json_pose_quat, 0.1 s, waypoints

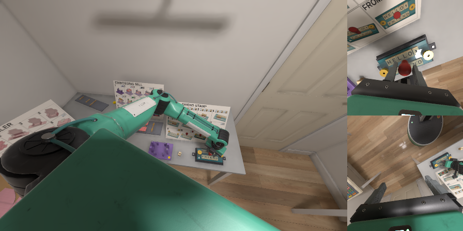R 406 -412 494, 0 0 -100, 0 100 0, 110. L 484 -47 75, -1 0 -100, -23 -97 1, 41. Base. Head 29 52. Camera 121 34 826, 54 30 -78, 48 -88 0
{"right": {"position": [0.406, -0.412, 0.494], "rotation": [0.001, 0.000, -1.000, -0.001], "gripper": 0.110}, "left": {"position": [0.484, -0.047, 0.075], "rotation": [0.002, 0.993, -0.118, -0.005], "gripper": 0.041}, "base": [0.000, 0.000, 0.000], "head": [0.501, 0.900]}

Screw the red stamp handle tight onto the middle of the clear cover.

{"right": {"rotation": [0.000, 0.000, -1.000, 0.000]}, "left": {"rotation": [-0.001, 0.995, 0.099, -0.004]}, "head": [0.493, 0.899]}
